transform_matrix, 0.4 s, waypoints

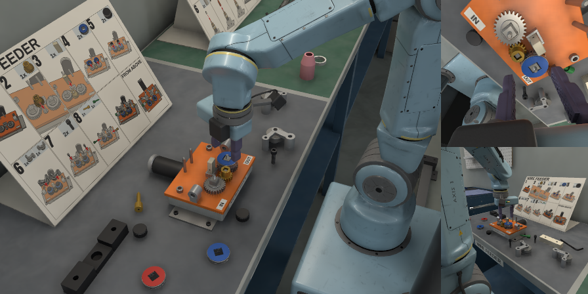R 328 168 102, 0 -1 -100, 92 -40 0, 43. Camera 63 773 698, 33 -68 -66, -91 -41 -3
matrix: 0.397 0.918 -0.001 0.328 0.918 -0.397 -0.010 0.168 -0.009 0.003 -1.000 0.102; gripper: 0.043

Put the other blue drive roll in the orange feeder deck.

matrix: 0.386 0.923 -0.001 0.304 0.923 -0.386 0.003 0.245 0.002 -0.002 -1.000 0.102; gripper: 0.049
